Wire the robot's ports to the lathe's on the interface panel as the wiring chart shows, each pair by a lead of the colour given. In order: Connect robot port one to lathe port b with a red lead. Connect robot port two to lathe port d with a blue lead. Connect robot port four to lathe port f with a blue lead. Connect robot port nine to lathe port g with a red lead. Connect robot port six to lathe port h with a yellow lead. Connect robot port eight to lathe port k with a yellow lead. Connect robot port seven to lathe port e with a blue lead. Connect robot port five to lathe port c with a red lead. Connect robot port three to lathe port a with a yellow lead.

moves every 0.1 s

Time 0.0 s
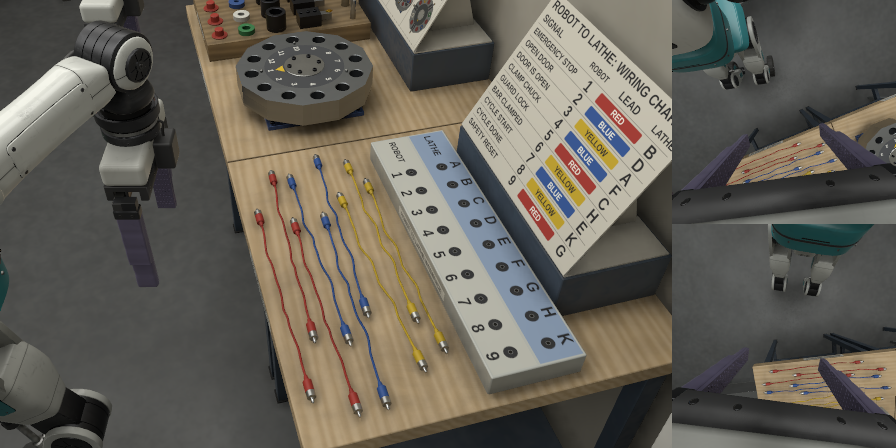C544 R444671413500600500500500600128e403617352 L419668496500600500500500600128e361615540

hold
hold
L500499502500499500500
L499498505500498499500
L499498507499497499500
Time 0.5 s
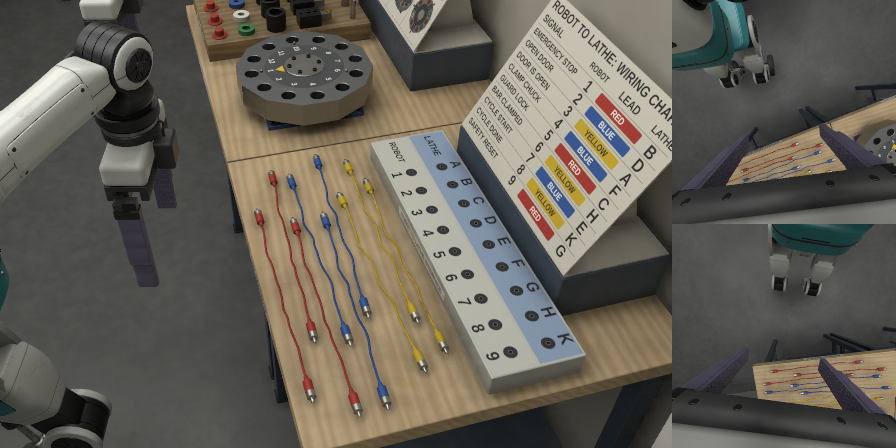C544 R444671413500600500500500600128e403617352 L419667497501600500498500600128e360616541

L498497510499495499500e491503504
L498496513499493498500e487503505
L497496514498493497500e486505507
L496496516497492498500e485507508
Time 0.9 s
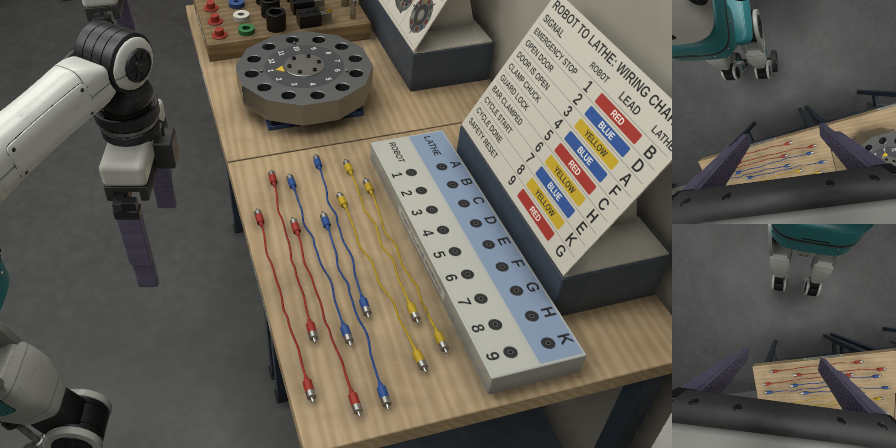C544 R444671413500600500500500600128e403617352 L418666503505600497488504599128e355618543

L495496518497491498500e484508509
L495496520497490497500e483510510
L494497521496489497500e482513511
L493498521495489498500e482515511
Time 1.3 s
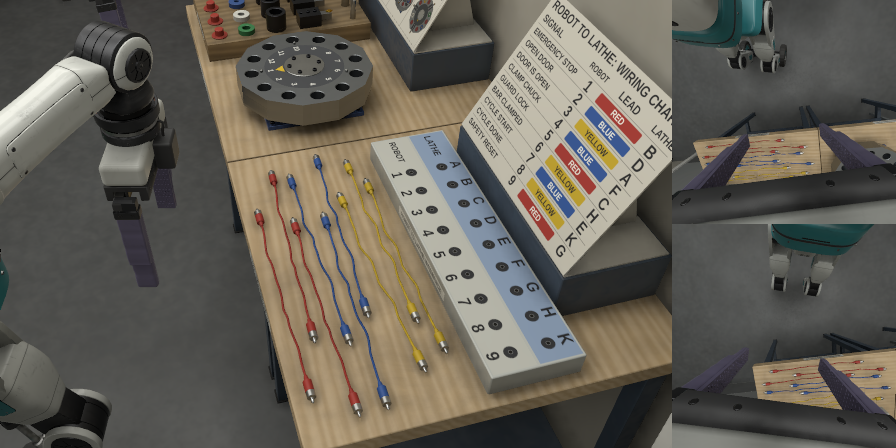C544 R444671413500600500500500600128e403616352 L415664512510599491472511595128e347623548

L492500521494489498500e482517511
L492502520494488498500e483520511
L492503518493489498500e485522511
L493505516492490499500e487523511
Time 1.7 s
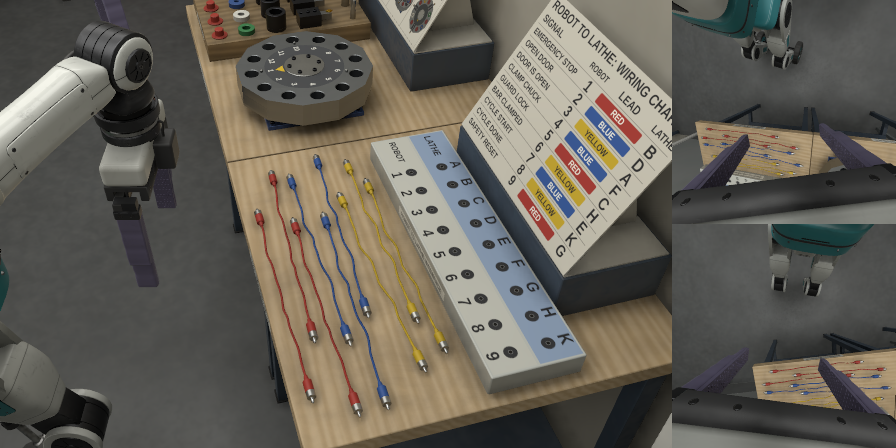C544 R444671413500600500500500600128e403617352 L412665520515597482457523587128e339632554

L494507515492490499500e490525511
L495509512492491500500e493527511
L497510508491493500500e497528510
L499511505491494501500e500528509
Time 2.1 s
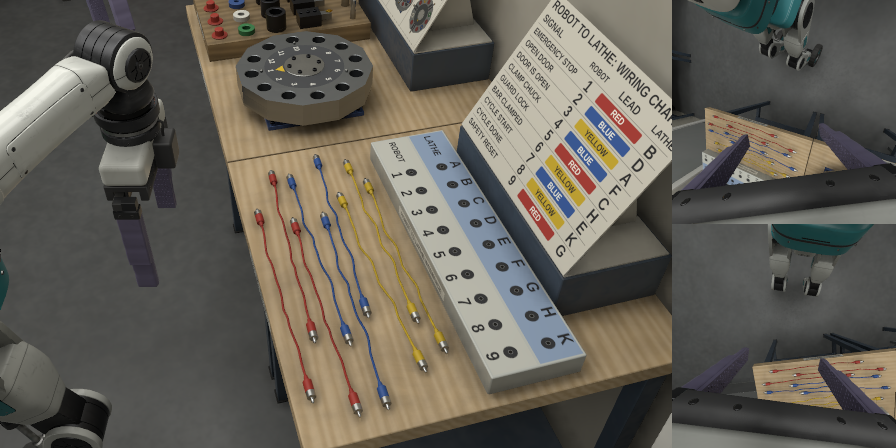C544 R444671413500600500500500600128e403616352 L410669525519594470447535577128e336645559

L500511502492495501500e505528508
L502511498492496502500e509526507
L504511495493497502500e513525506
L506510492494499502500e517523505
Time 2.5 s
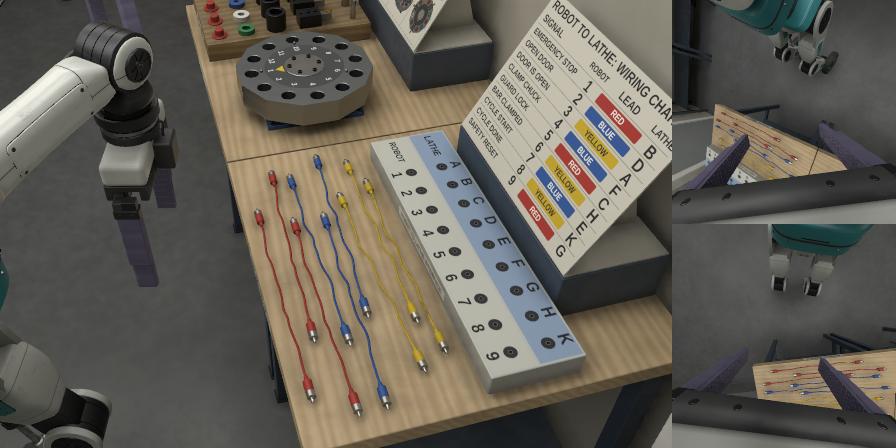C544 R444671413500600500500500600128e403617352 L412674524519590460442543569128e339657562

L508508488495500502500e521522505
L510507486496501503500e525519503
L511505484497501504500e528514501
L512505481498501504500e529511499
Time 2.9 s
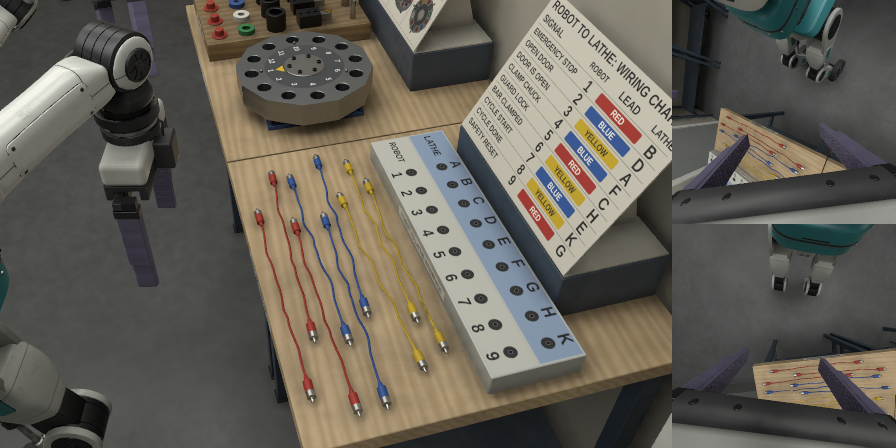C544 R444671413500600500500500600128e403617352 L416677517514588455440544567128e350665563

Re500500499 L513504479499501504500e530505497
Re500501501 L514503477501500505500e531499496
L516502475502499507500e535493492
L516503474503498507500e532491492
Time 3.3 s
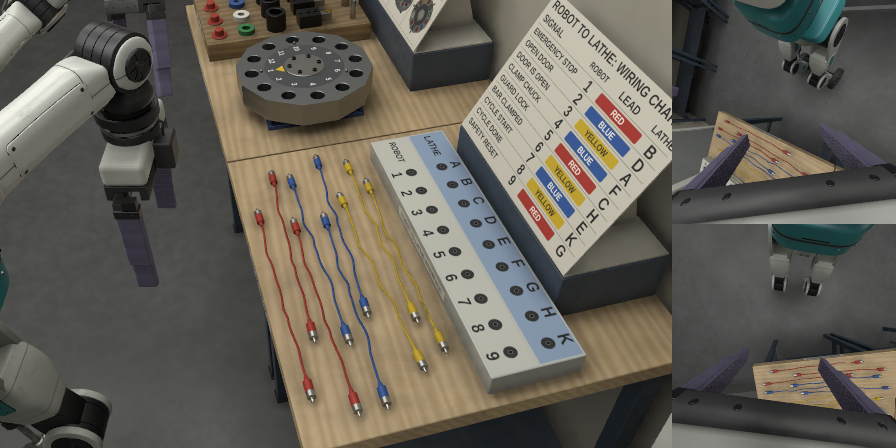C544 R444671413500600500500500600128e403617352 L423678507505590456436537568128e364665561

L515503476505497506500e529489491
L513502479506496506500e526484490
L512502481507496506500e524483489
L510501483509495504500e521480488
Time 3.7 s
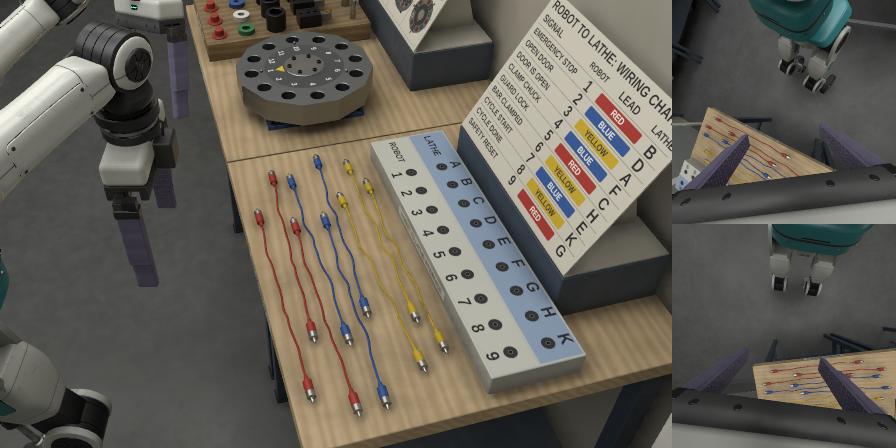C544 R444671413500600500500500600128e403616352 L428679497499594466429523567128e377659557

L509501486509494503500e517479488
L508500489509494502500e513479489
L508499492510494502500e512478488
L507499495510493501500e509478488
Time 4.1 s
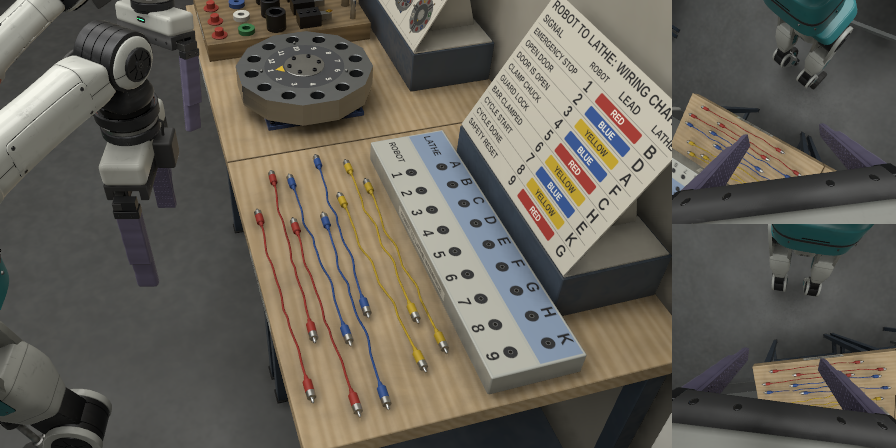C544 R444671413500600500500500600128e403616352 L432679493497598481422510562128e384649551

L506498497509493500500e506481490
L505498498508494500500e504482491
L504498500507495500500e503483491
L504498500506495499500e502486492
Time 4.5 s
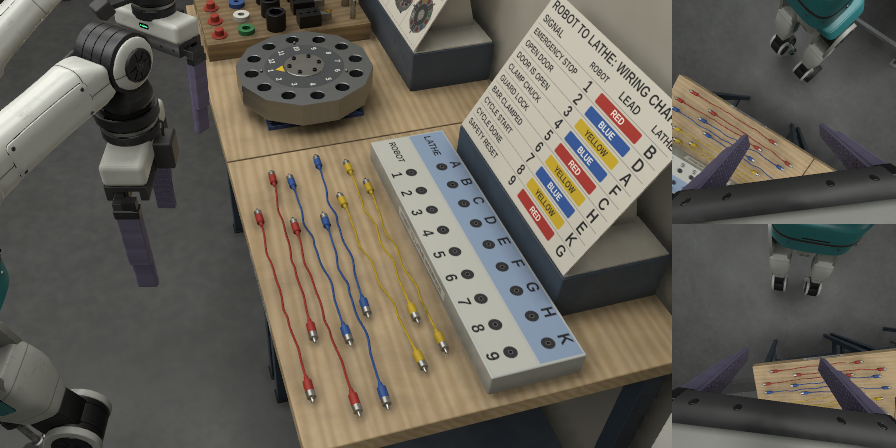C544 R444671413500600500500500600128e403616352 L434678492498600493417502555128e386641547

L504498501506495499500e501488493
L503498501505496499500e500490495
L502498501503497499500
hold
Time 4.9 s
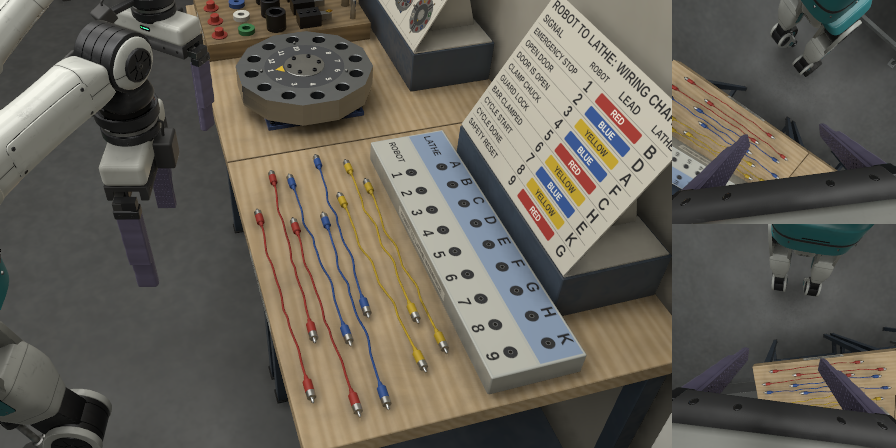C544 R444671413500600500500500600128e403616352 L435677493500600499414500550128e387636544

L500500501501500500500
L500500500
hold
hold
hold
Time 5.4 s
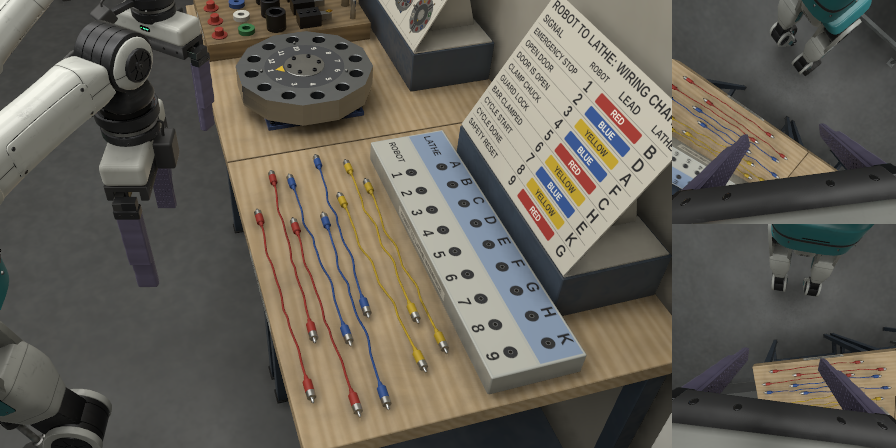C544 R444671413500600500500500600128e403616352 L435677493500600500414500551128e387636544

B503500502
B512500507
B524500514
B536501521
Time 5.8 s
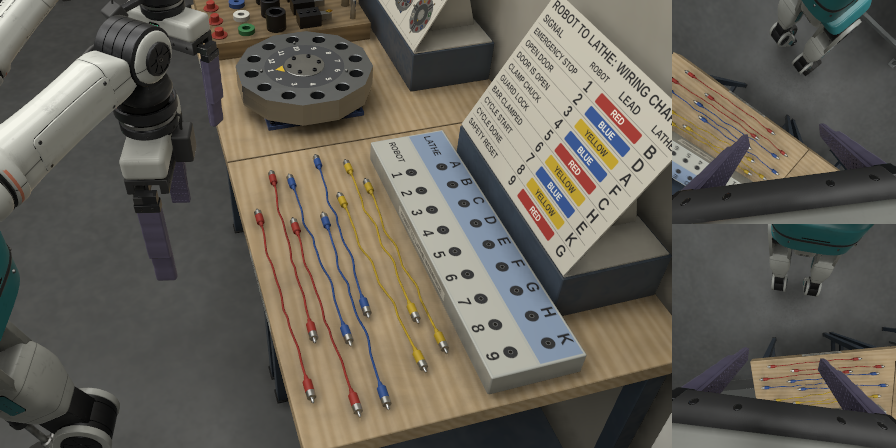C544 R451671417500600500497500600128e410616353 L440677496500600500412500548128e389636545

L502501501 B547501528
B555502533
R501501501 B559502536
B561502537
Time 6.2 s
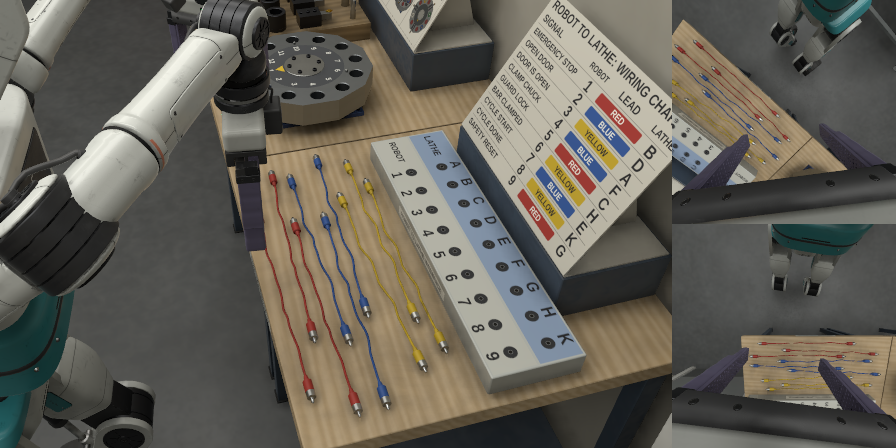C544 R476671430500600500487500599128e440616362 L457677508500600500408500539128e401636551

B561502536
B559502535
B553502532
B545501527
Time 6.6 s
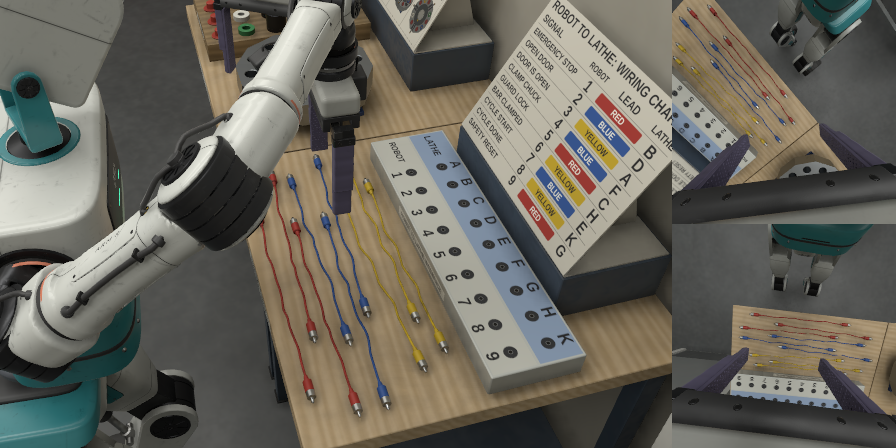C544 R501671447500600500476500597128e472616375 L473678522500600500404500529128e413636559

B535501521
B523500514
R499499499 B511500507
hold
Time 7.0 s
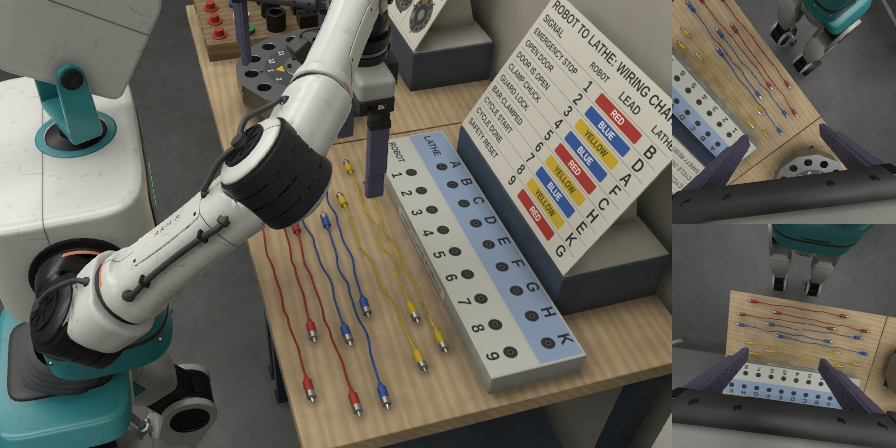C544 R509671453500600500473500596128e486616382 L478677527500600500403500525128e418636563

hold
hold
hold
hold
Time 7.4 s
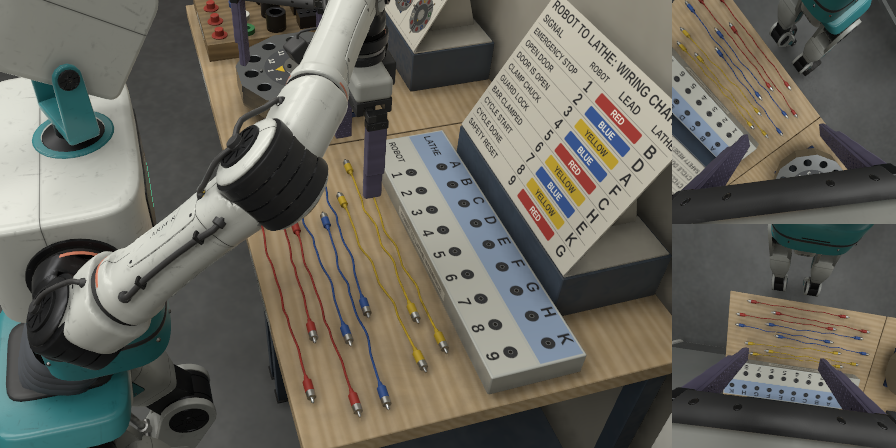C544 R508671453500600500473500596128e485616382 L478677527500600500403500525128e417636563

hold
hold
R500503500 L500503500
R500509500e500509500 L500509500e500509500
R500516500e500517501 L500516500e500517500
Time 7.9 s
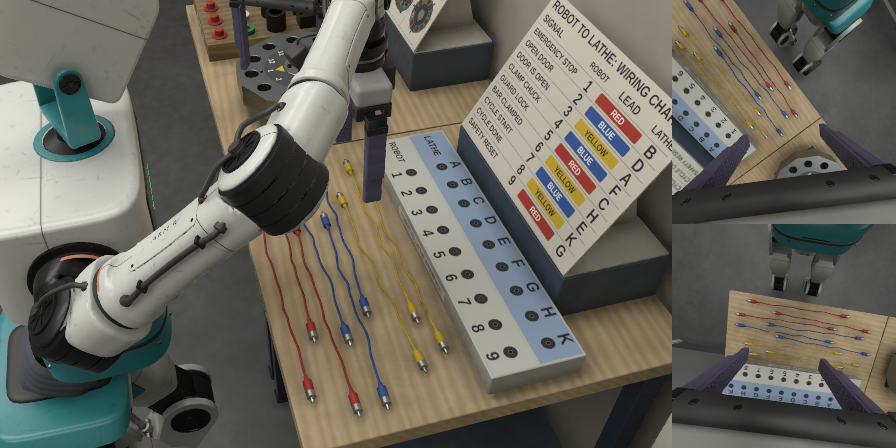C544 R508674452500600500473500596128e485618382 L478680527500600500403500525128e418638563

R500522500e500521500 L500521500e500521500
R500526500e501522499 L500526500e500523501
R500524500e501522499 L500524500e500522501
R500521500e501521500 L500521501e500520500
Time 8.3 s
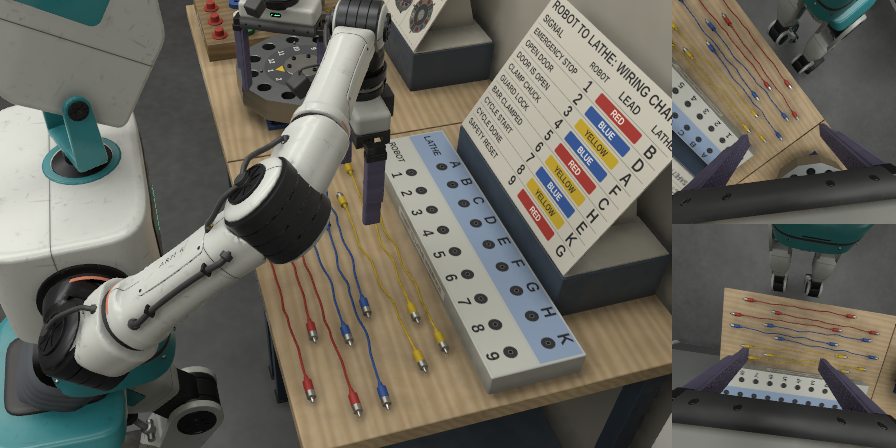C544 R508685453500600500473500596128e486628382 L478691527500600500403500525128e417648563

R500519500e500520500 L500519500e500520500
R500520500e500520500 L500520500e500520500
R500520500e500520500 L500520500e500520500
R500520500e500520500 L500519500e500520500
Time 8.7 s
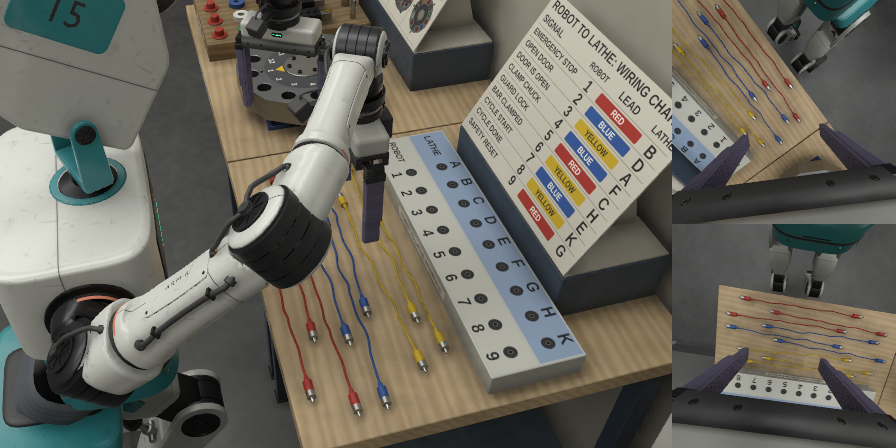C544 R508694452500600500473500596128e486637382 L478700527500600500403500525128e417657563

R500519500e500520500 L500519500e500519500
R500515500e499518501 L500515500e500518499
R500508500e498513502 L500509500e501513498
hold
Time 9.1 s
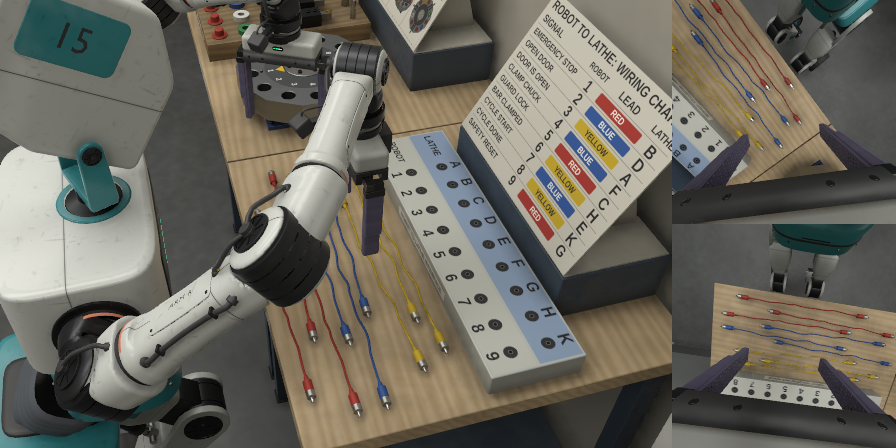C544 R508699453500600500473500596128e485644382 L478705527500600500403500525128e418664563

hold
L500500500
hold
hold
R498505498499504499460 L499504501501499500460
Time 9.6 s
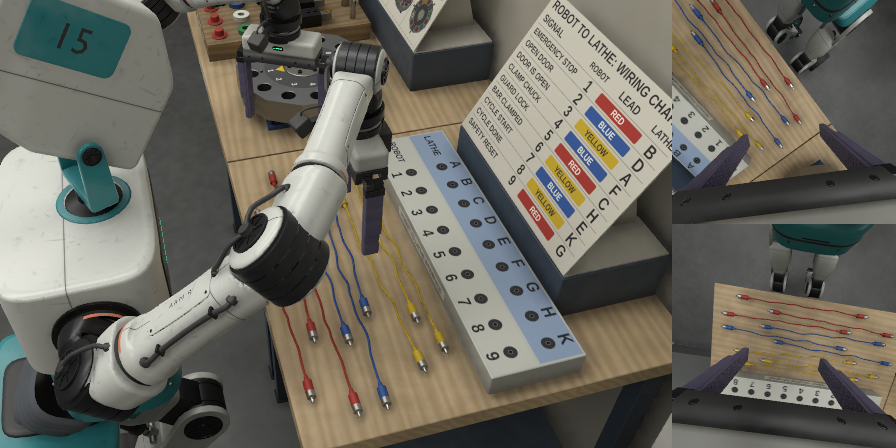C544 R508699453500600500473500596128e485644382 L478705527500600500403500525128e418664563

R496510496498508497460 L497508502503498500460
R494512494498513496460 L496510503504496500460
R493514493497516495500 L496511503505495500500
R493515492497517495500 L496512503506495500460
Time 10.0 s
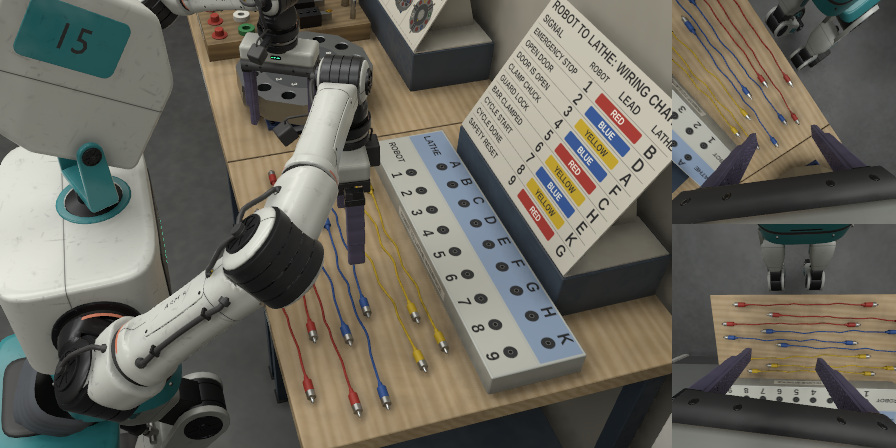C544 R506704450506600496491505600107e484643380 L477709528500600506402499520088e417665563

R493515493497518495460 L496512503506495500460
R494514493497518494460e490491503 L496511503506495500460
R493514493496517494460e489490506 L497511504506495500474
R493514493496517495476e491492507 L496512503506495500500e499496499
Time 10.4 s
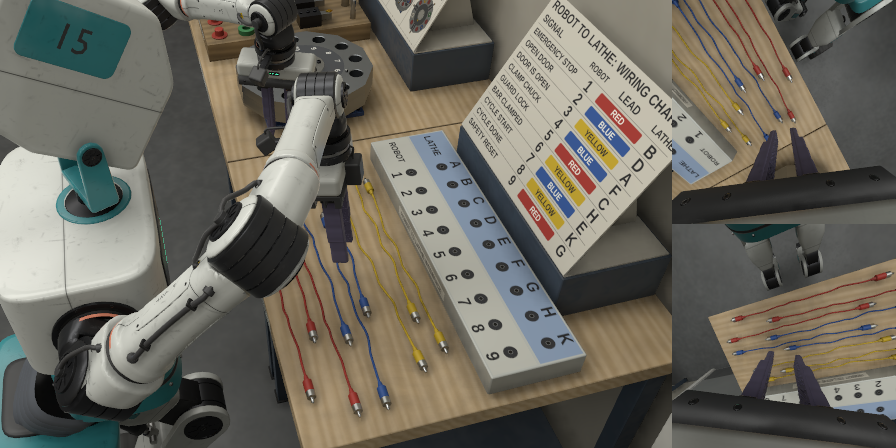C544 R503711447513599488519509598027e480639381 L475714529499599515401497512024e417665563

R493515493497518495500 L496512503506495499500e498494498
R493515492497518494500 L496512502506495499500e500494497
R493514493497518494500 L496512503506495500500e501495497
R492515494497518495500 L497512503505494500500e503497497
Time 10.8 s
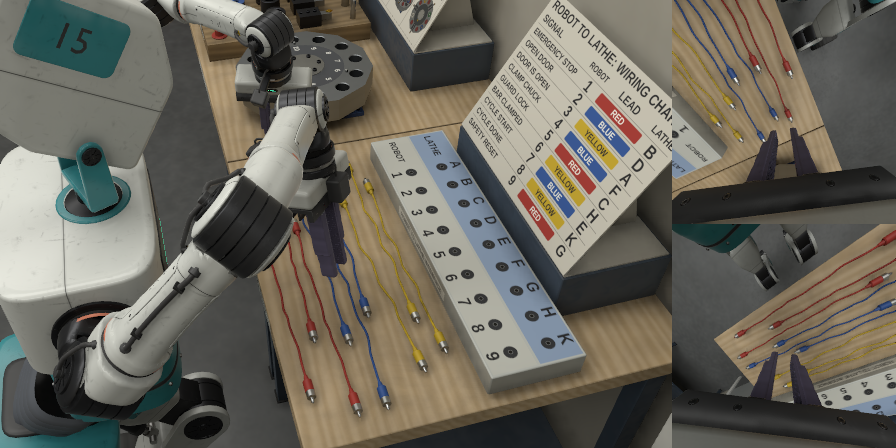C544 R500717443517596479546511588023e476636385 L473720531498597525400497504024e417663562

R492515494497517495500 L497512503505494500500
R493514493496517495500 L496512503506495500500
R493515493496518495500 L496512502506495500500
R493515494497518494500 L497513502506495500500
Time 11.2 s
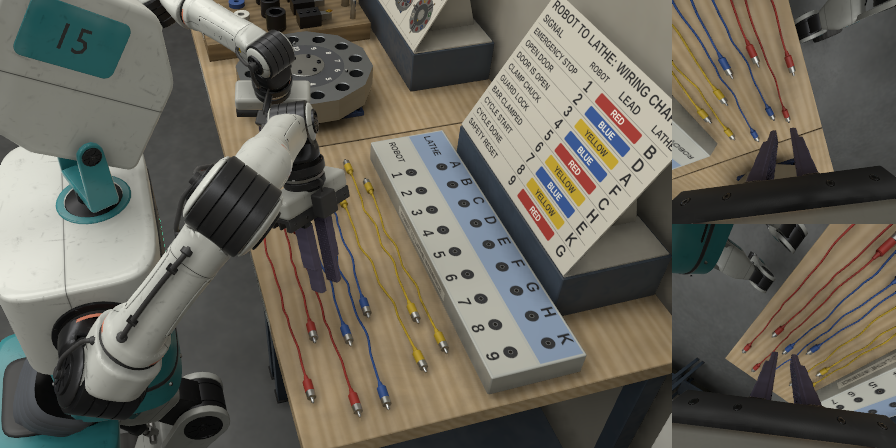C544 R496724441517594469569511571023e473635392 L472725532496594533400497495024e420662561

R493515495497517494500 L497513503506495500500
R493515495497517495500e492499518 L496513503506495500500
R493515495497518495500 L497513502506495500500
R494515495497518494500 L497514502506495500500
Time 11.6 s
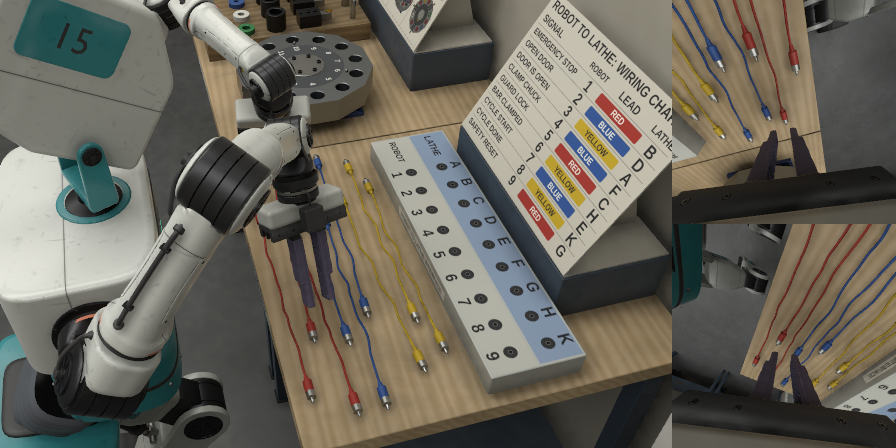C544 R493731438516590460587507549023e470635400 L470731533493591541401498487024e424663559

R494516495497517495500e503507515 L497513501505495500500
R495514497497515495500e509510511 L498512501505495500500
R497512498498513496500e507509510 L499511501504496500500
R498511498498509497500e505508507 L499510501503498499500
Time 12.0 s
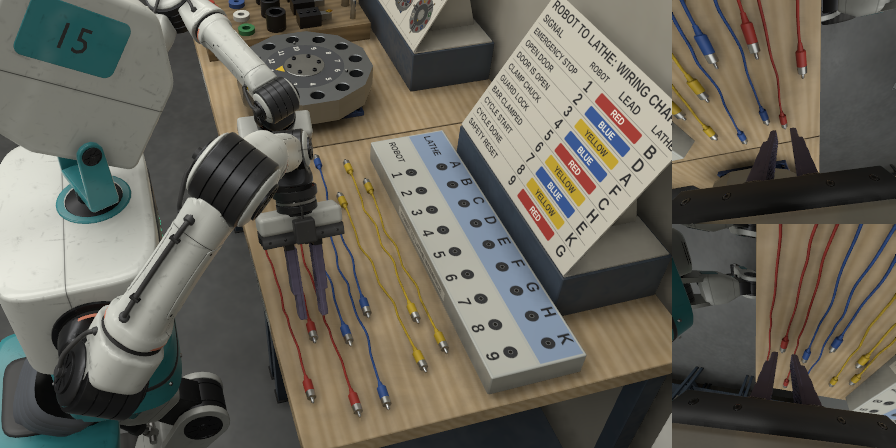C544 R491737437512587453596501527023e472638406 L469737534489587547402499479024e428663557

R498509499499505498500e506507504 L499508500502499499500
R499505500500502499500 L500505500
R500501500500501500500
hold
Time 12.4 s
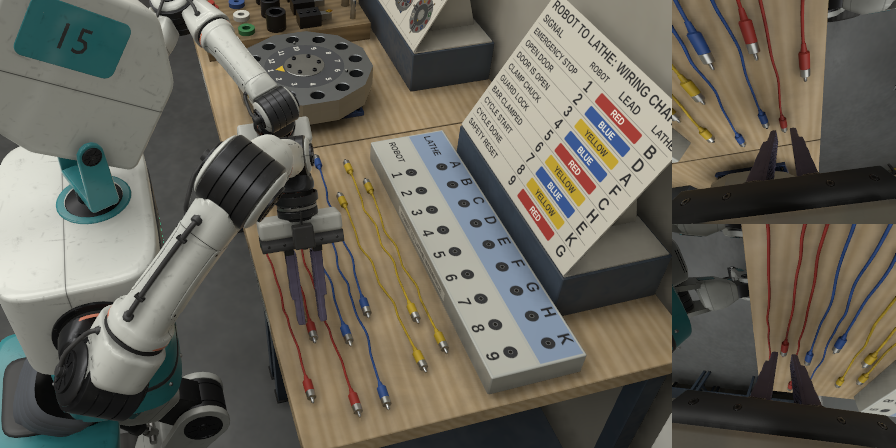C544 R491739436511587451598500522023e473640407 L469739534490587549402500478024e430664557

hold
hold
R500504499e505503499 L500504500500499501500
R500509498e509507498 L499509500
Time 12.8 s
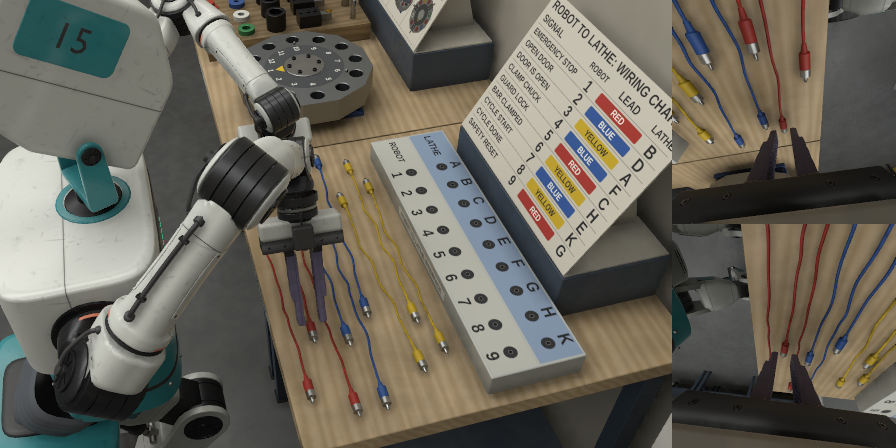C544 R491740436511587451598500522023e474641407 L469740534488587549403500478024e430664557

R500513499e512510499 L500513500
R500513500e510510501 L500513500
R500510500 L500511500
R500507500 L500507500
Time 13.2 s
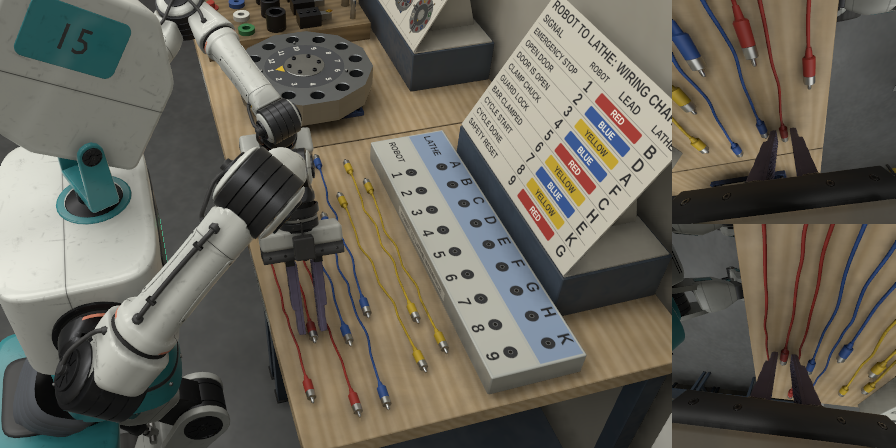C544 R491745436511587451598500522023e478644407 L469746534488586549403499478024e432666557

L500503500
hold
hold
R500500500500500500477 L500500500500500500476
hold
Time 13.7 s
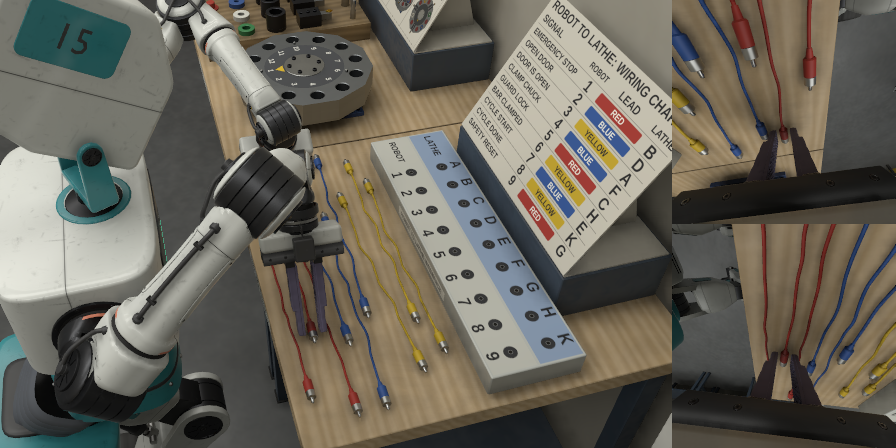C544 R491746436511587451598500522023e478645407 L469746534488586549403500478022e432666557

hold
hold
hold
hold
R500499501 L500498499
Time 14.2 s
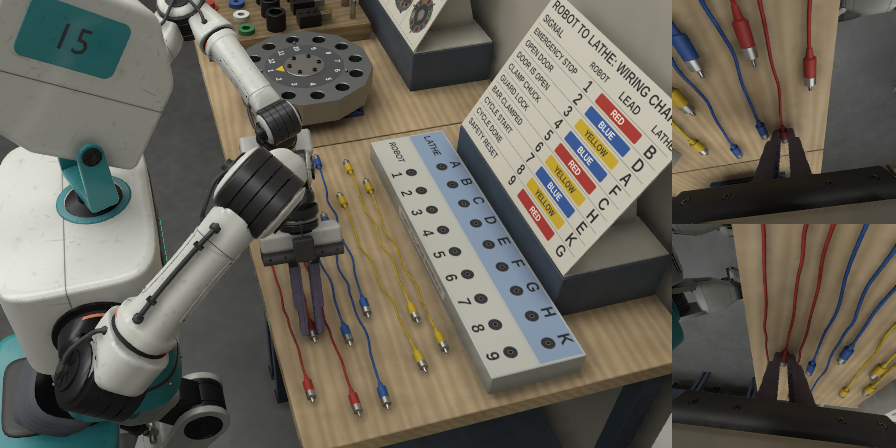C544 R491746436511587451598500522013e478645407 L469746534488586549403500478014e432666557

R500491502501500500500 L501491498499499499500
R501482505503501500500 L503482497497498497500
R504475509508504498500 L506476496494495494500e484490504
R507473513513506497500 L510474495491492490500
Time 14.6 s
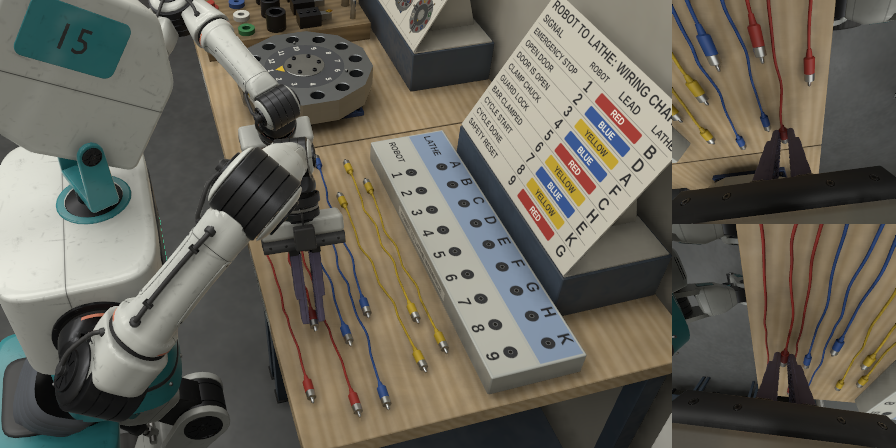C544 R492739438511589456598497519013e477641403 L470739533491589544404503474014e428664558

R509477515515506497500 L513477496490491488500
R511483515515506497500 L514482498490491488500
R513487516515507497500 L516487498490491489500
R515489517515507496500 L518489498489491488500
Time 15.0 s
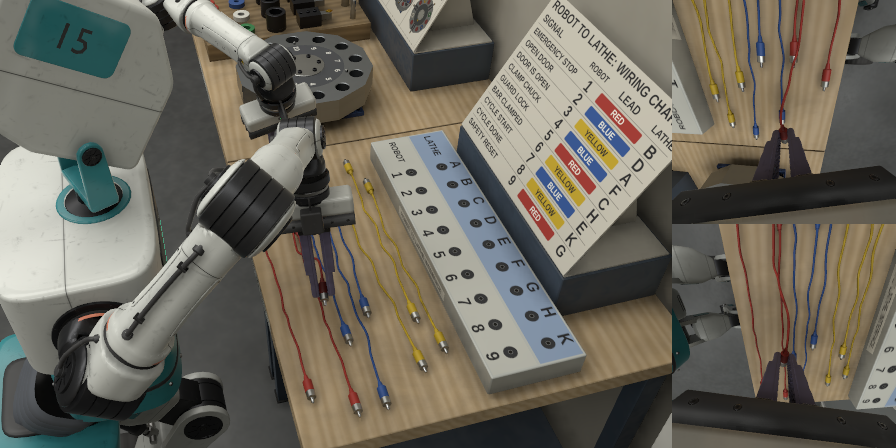C544 R496731445512597477599490507013e476637392 L477731531503596529410515459014e419664562

R516491518515507496500e498495483 L519491499489491488500
R516493518516506496500e499497484 L519493499490490488500
R517494518516506496500e501499484 L520495499490490488500
R518495518515507497500e502501486 L520495499489491488500
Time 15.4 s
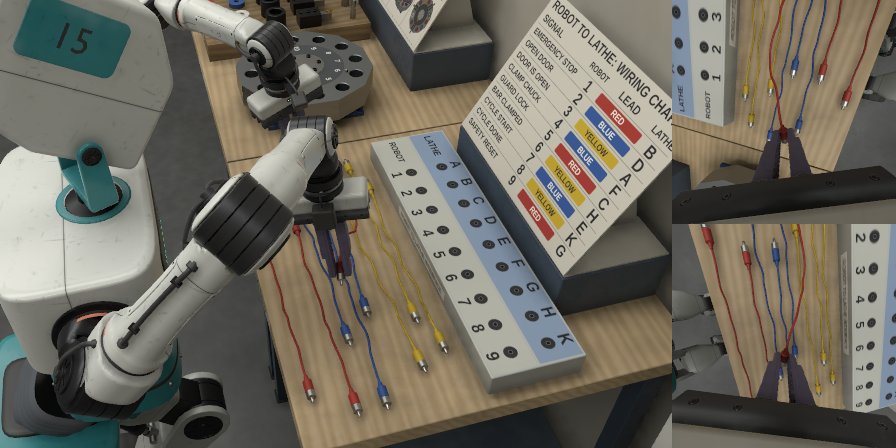C544 R504727453516599499598484494013e476636385 L485727531517597515421523443014e414668565

R518496519515507497500e502501487 L520496500489491487500
R518497519516506496500 L521497500490491487500
R517497518516506496500 L521497499490491488500
R517496518515507497500 L521497499489491488500
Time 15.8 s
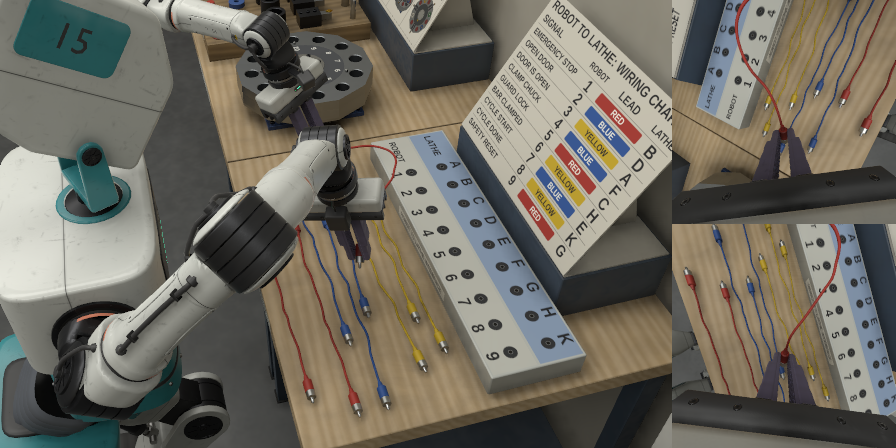C544 R511726461522595520596482480013e478637379 L494726530534594503435526429014e408673568

R517496519515507497500 L521497499489491488500
R518497520516507496500 L521497499489491488500
R518498519516506496500 L521497499490491487500
R518498519515506496500e505505496 L521498499490491487500
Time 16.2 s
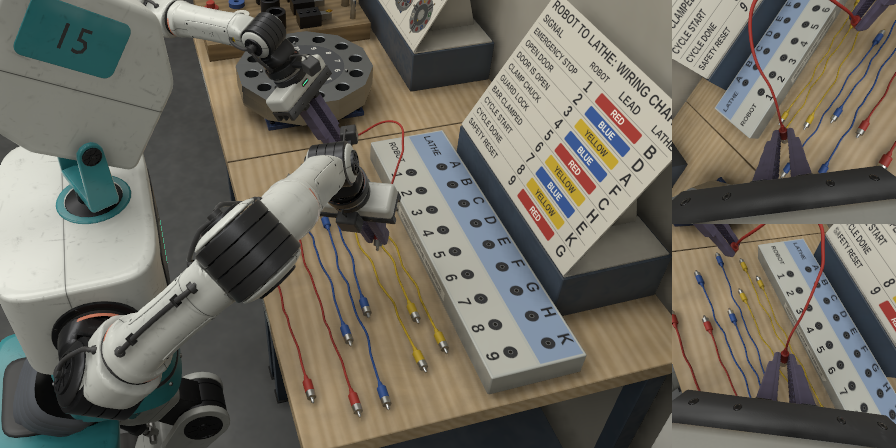C544 R519724470530587539593484466013e478638377 L504724530551586494450524417014e404678570

R518498519515507496500e507506498 L522499498489491488500
R518498520516507496500e504504503 L523499498489490488500
R518499520516507496500e501501509 L522499498489490488500
R517500520515507496500e499499514 L520500499490491488500
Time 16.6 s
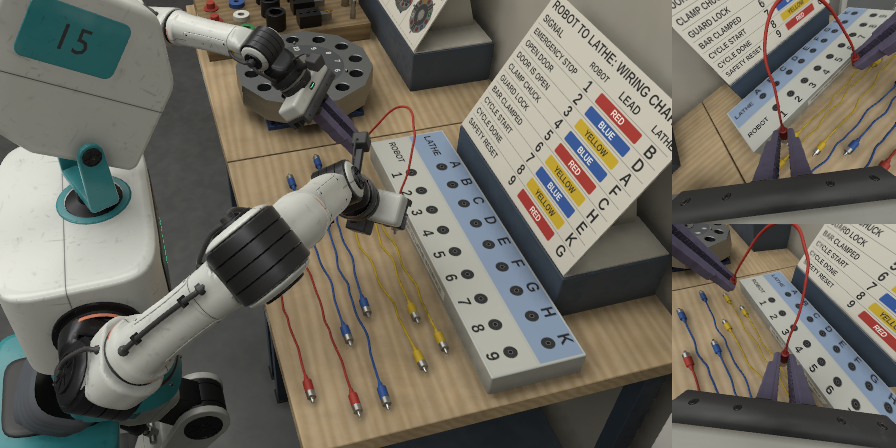C544 R528724479539574554587488453013e480640378 L514724529567573489467516407014e403682572

R515501519514506497500e504503513 L518501499490492488500
R513502517513505498500e517516501 L516501499491492489500
R515501520513505497500e531533492 L516501498491492490500
R520499524514506496500e536546493 L517501498491492489500
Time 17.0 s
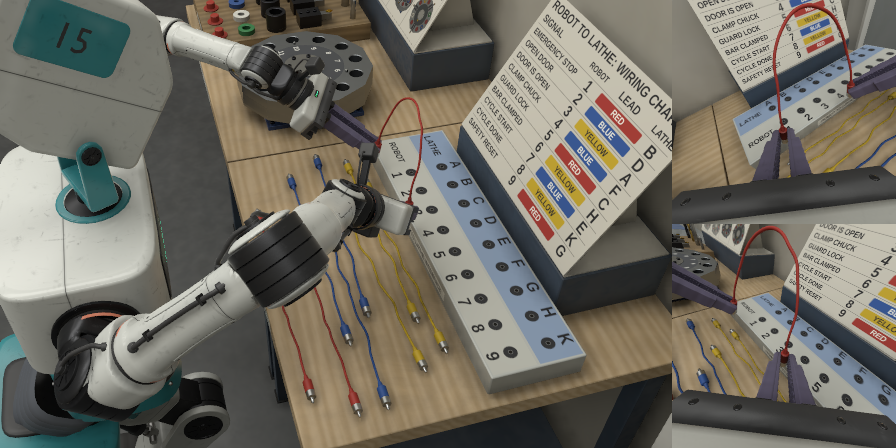C544 R534725487547561564583495444013e487647380 L522724529580559489482507402014e402685572

R524499528513506497500e529542504 L518502498492493491500
R526499531508503498500e517528518 L517501498495496494500
R525500532504501499500e508516527 L516501498498498497500
R524502531e502510532 L514502499
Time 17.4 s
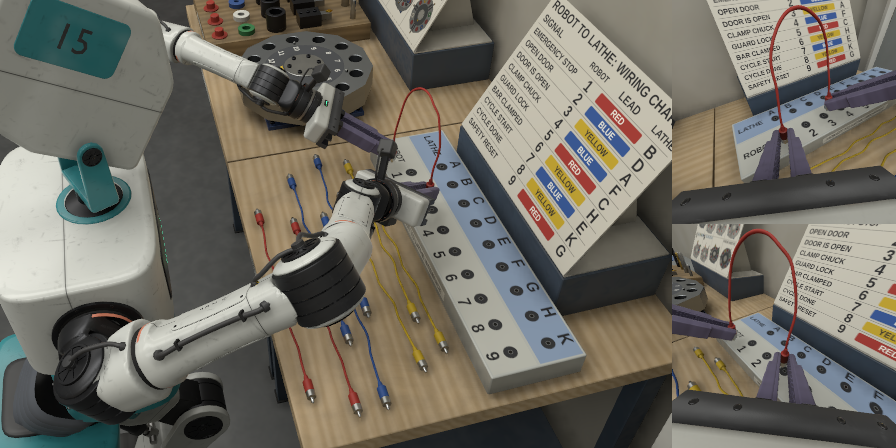C544 R544725501552551569579501439013e496659387 L529725528586550490489500401014e406687572

R522503528e498507533 L514502498
R520503527500500499500e499511530 L513504498
R518503523e502516523 L512504499
R514504519e504519516 L510504500
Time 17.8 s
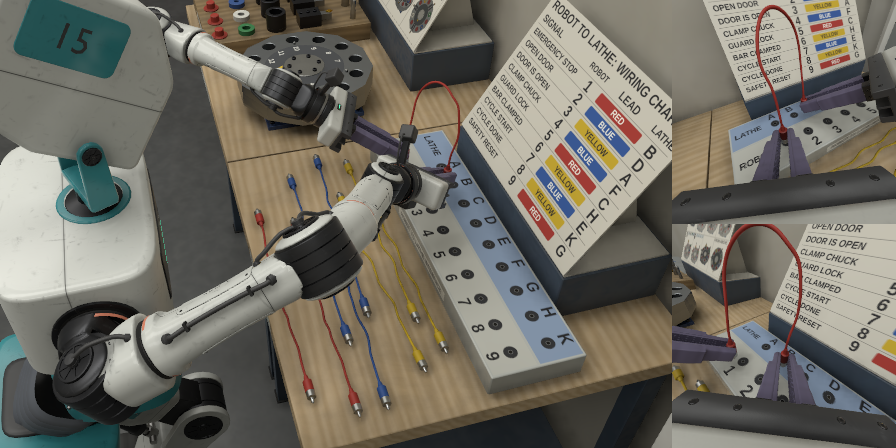C544 R554727512552551569579501439013e495664400 L535726527586550491489500401014e412686571

R510504513e504516511 L508504499
R507504508 L506504499
R504502504 L503503499
hold
